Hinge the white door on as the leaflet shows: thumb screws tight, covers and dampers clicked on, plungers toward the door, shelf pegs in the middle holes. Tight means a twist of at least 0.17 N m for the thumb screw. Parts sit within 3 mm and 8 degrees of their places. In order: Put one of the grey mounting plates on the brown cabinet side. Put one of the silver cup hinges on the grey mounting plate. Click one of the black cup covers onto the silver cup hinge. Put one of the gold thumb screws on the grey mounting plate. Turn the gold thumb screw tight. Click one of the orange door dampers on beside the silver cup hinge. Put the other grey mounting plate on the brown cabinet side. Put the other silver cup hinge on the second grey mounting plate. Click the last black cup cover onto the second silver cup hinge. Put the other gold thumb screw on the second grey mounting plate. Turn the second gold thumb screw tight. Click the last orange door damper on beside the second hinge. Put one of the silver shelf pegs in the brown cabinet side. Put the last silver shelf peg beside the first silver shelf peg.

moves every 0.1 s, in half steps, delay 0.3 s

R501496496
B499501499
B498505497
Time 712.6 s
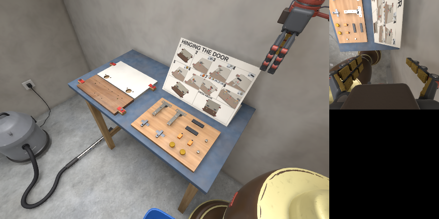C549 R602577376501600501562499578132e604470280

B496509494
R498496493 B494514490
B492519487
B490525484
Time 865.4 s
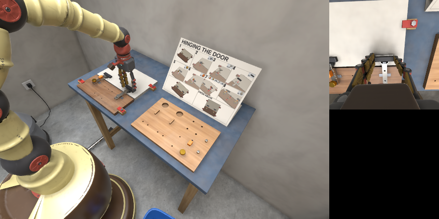C549 R455649423501600499579499438063e413528344

R501508498
R501510498
R501512498
R501498498
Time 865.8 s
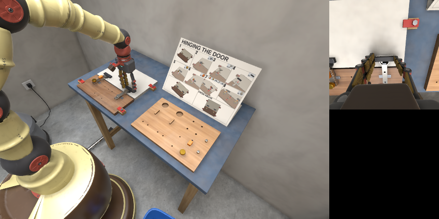C549 R455651423501600499579499438063e413529345

hold
hold
hold
hold
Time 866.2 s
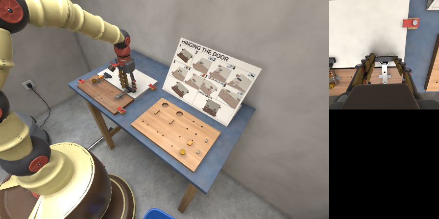C549 R455651423501600499579499438063e413529345

hold
hold
R501494498
R499492497
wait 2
R499496496
hold
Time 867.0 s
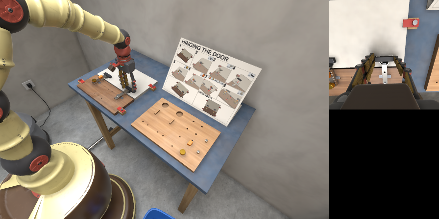C549 R455651423501600499579499438063e413529345

hold
hold
R501496498
hold
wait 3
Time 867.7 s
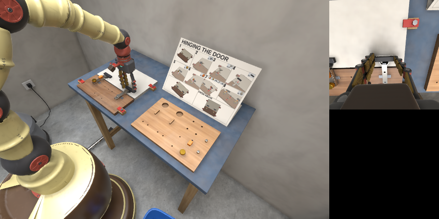C549 R455651423501600500579499438063e413529345

hold
hold
hold
R501496498500500500514
R501496498500500500512
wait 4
R499498496
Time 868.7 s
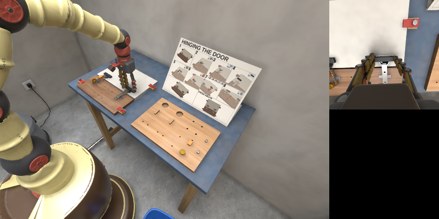C549 R455651423501600499579499438063e413529345

hold
hold
R501482498
R501466496
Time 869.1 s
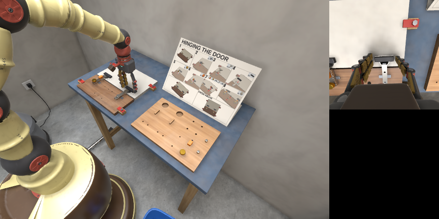C549 R455651423501600499579499438075e413529345

R512454483
R522456463500500500464
R539464441
R554476423
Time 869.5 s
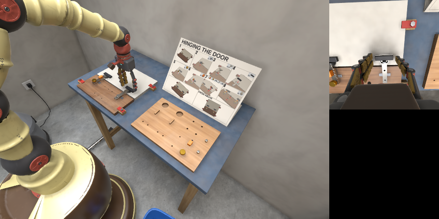C549 R456647422501600499579499438075e413528344

R564486409
R569494400
R570496398
R570498398
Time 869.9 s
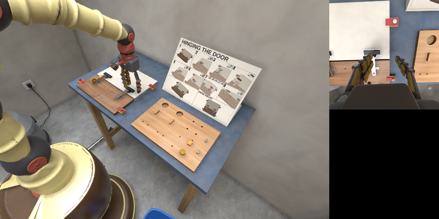C549 R464641410501600500579499438072e412525336

R570498398
R570500398
R572498399
R572498397
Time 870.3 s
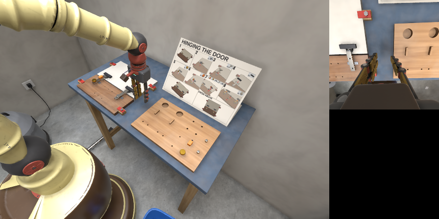C549 R478641390501600500579500438039e413523328

R570498396
R568498398
R565498399
R567498400
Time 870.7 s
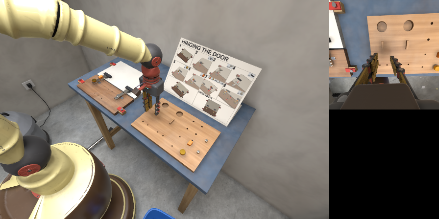C549 R493641370501600501579500438039e415523322

R569498400
R569498400
R565498405497502497500
R559500412
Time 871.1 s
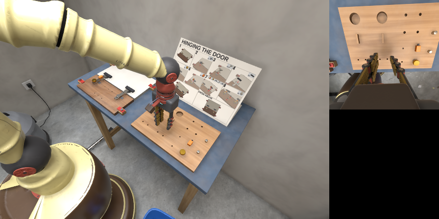C549 R506641350501600501579500438039e420524318

R550504428
R539508441
R527514462
R514516477498500499500
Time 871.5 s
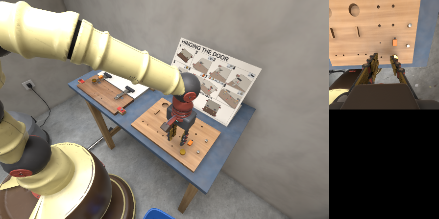C549 R519641332501600500578499438039e428525314

R505510491
hold
R498498499
hold
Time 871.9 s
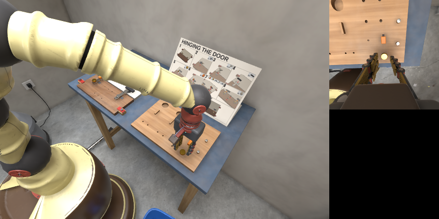C549 R524644325501600500578499438039e433527313

hold
hold
hold
R495496503
hold
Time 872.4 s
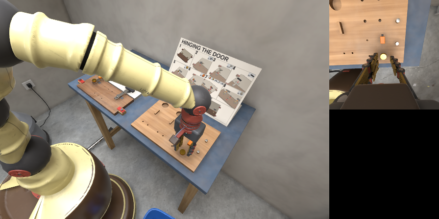C549 R525645324501600499578498438039e434528313

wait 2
R496506499
R496514499
R496520499
R498518499
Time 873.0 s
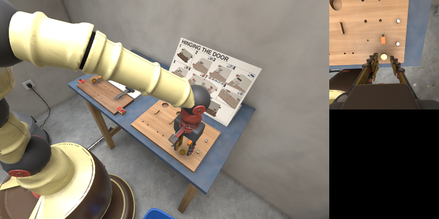C549 R524645325501600499578498438039e434528313

R498516499
R498510499
R496504499
hold
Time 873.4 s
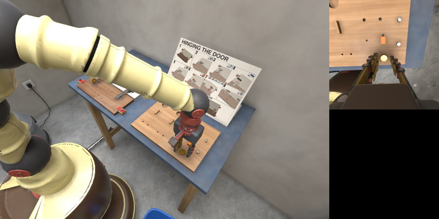C549 R524649325501600499578499438039e435529313

hold
R497496501500500500461
hold
hold
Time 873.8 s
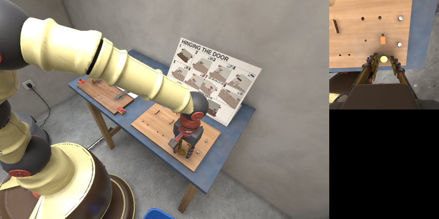C549 R524651325501600499578499438039e436529313

R498496499
hold
hold
hold
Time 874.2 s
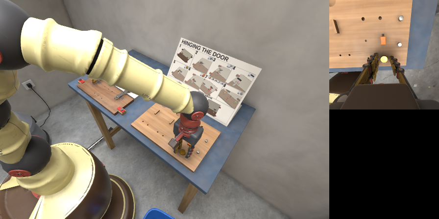C549 R524651325501600499578499438034e436529313

hold
hold
hold
hold
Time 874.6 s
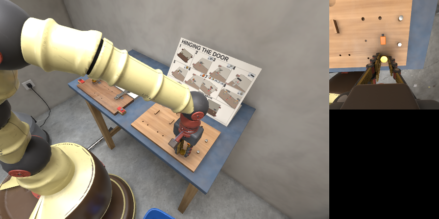C549 R524651325501600499578499438023e436529313

R498492499
R498486499
R498478499
R496474499
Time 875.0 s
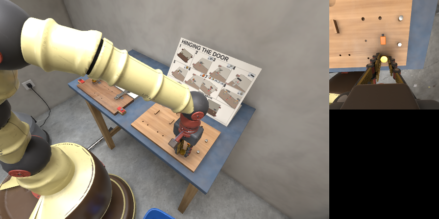C549 R524651325501600499578499438023e436529313

R496472501
R497472501
R497476501
R498482499
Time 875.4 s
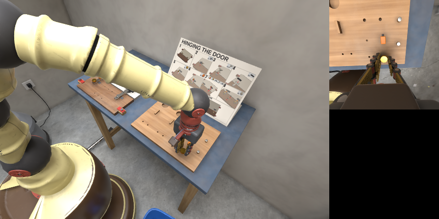C549 R524647325501600499578499438023e435528313

hold
hold
hold
R494486505501498498500
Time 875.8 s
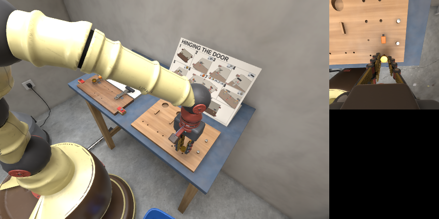C549 R524643325501600499578499438023e433527313

R488476511501494498500
R476472528500492500500
R465478544500492500500
R454486561500492500500
R444490572500492500500
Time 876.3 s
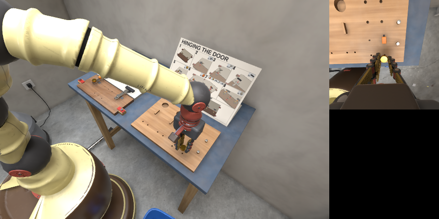C549 R524641326502600499579498439023e431526313

R436494583501492503500
R430496589502492501500
R426496590502492501500
R424496589502492501500
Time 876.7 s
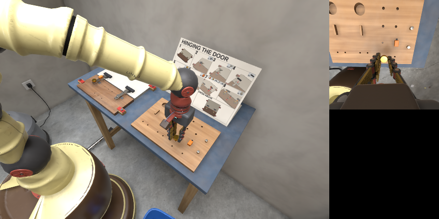C549 R515639337502600499583497444023e424524315

R422496587501492503500
R421500586501492503500
R417500583502492501500
R417498579502492501500
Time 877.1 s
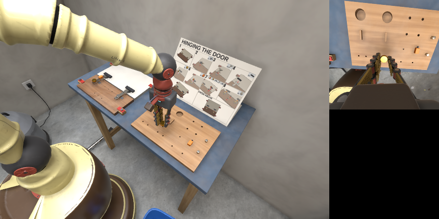C549 R501638355503600499586497448023e417523318

R413496576503492503500
R412496573503492503500
R409498570501492503500
R406498567501494503500
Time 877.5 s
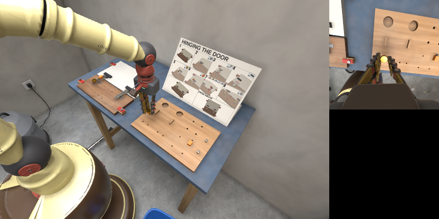C549 R485639372503600499588497453023e410522320

R406498565501492503500
R407496563501492503500
R412498558501492503500
R419500552503492503500
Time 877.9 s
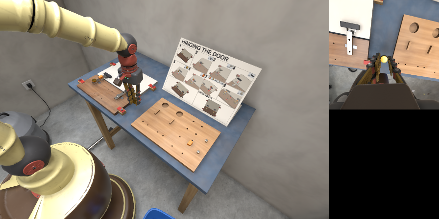C549 R467639387502600499591497458023e405521321

R432504542503492503500
R446508531501494503500
R464512520
R480512510502498501500
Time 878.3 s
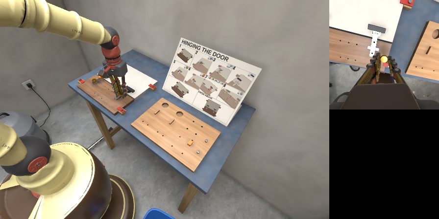C549 R449639399502600499593497463023e402521322

R491506503
hold
hold
hold
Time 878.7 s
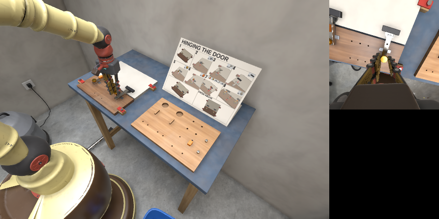C549 R441641404502600499594498466023e401521324

hold
hold
R503498497
R504498495
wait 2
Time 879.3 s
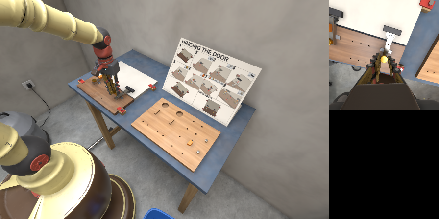C549 R441642405502600500594498466023e401522324

hold
hold
R501498496
R501500496
R501502496
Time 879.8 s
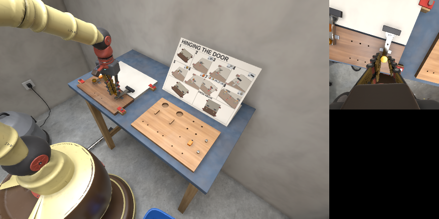C549 R441642404502600500594498466023e401522324

R499502497
R499502497
R501504498
R501506496
R501506496
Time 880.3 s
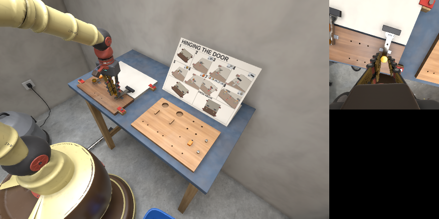C549 R441643404502600500594498466023e401522325

R501506498
R501506498
R501506498
R499504496
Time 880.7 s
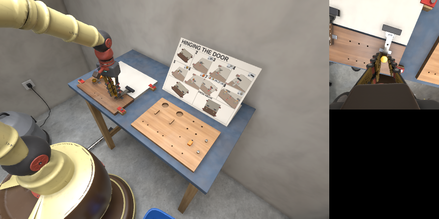C549 R441644404502600500594498466023e402522325

R499504496
R501506498
R501508498
R501496498
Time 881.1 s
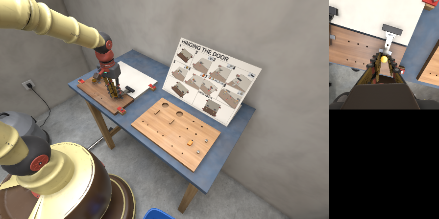C549 R441646404502600500594498466023e402522326

hold
hold
hold
hold
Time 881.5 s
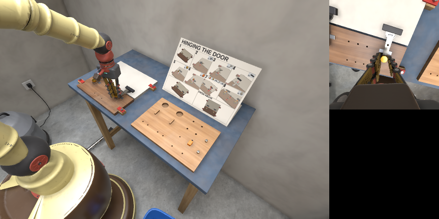C549 R441647404502600500594498466023e402522326

hold
R501496496500542500500
R501496496500584500500
R501496496500606500500
R501496496500608500500
R501496496500610500500
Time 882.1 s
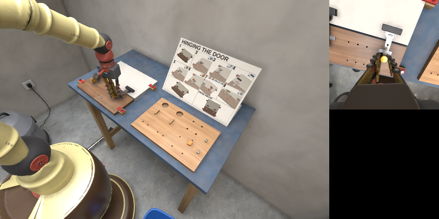C549 R441647404502600500591498458023e402522326

R503496497500610500500
R503496497500610500500
R503496497500608500500
R504496495501608498500
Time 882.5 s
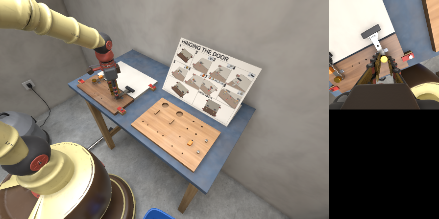C549 R440647405501600499538498407023e402522326

R504496495501608498500
R502496494500610500500
R502496494500610500500
R502496494498610499500
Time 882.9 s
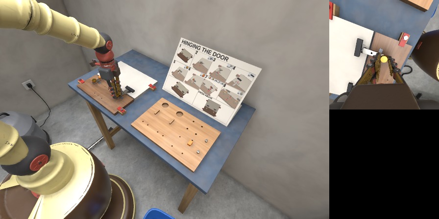C549 R439647406500600499464499407023e402522327

R502496494498608499500
R502496492498608499500
R500496492500602500515
R500498492498568499511
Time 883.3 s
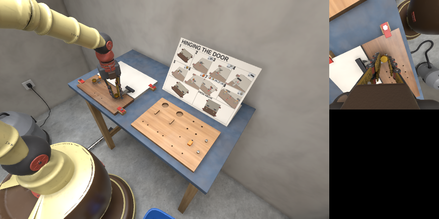C549 R440647407498600500409498458023e402522326

R500496492498528499500
hold
hold
hold
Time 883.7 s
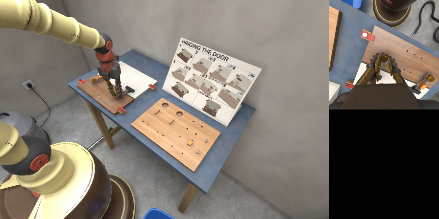C549 R441647408499600501402498522023e402522326

R500498500500492500500
R501498498500454500500
R499498497500412500500
R499498497500386500500
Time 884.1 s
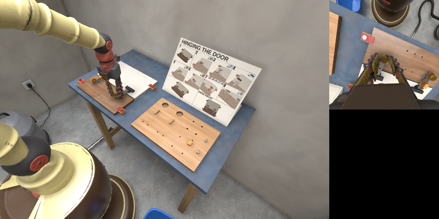C549 R441646407499600500403499524034e402522326

R499498497500380500500
R501498496500380500500
R501496496500380500500
R501496498500380500500
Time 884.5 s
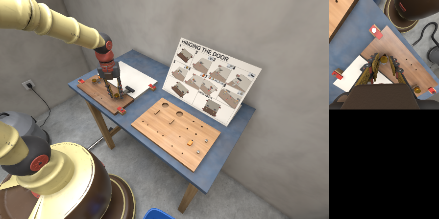C549 R440647407499600499404499473034e402522326

R501496498500382500500
R501498498500382500500
R501498498500380500500
R501498498500380500500
